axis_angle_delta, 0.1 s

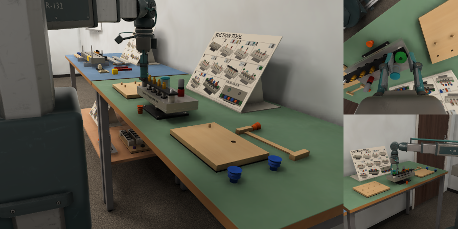R 526 -444 921, 0 0 -100, 94 -35 0, 37. Base. Camera -490 -168 1109, 89 -34 -32, -35 -94 2

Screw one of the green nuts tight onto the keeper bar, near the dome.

position: 0.0 0.0 0.0; rotation: 0.00 0.00 1.00 33.5; gripper: 1.7
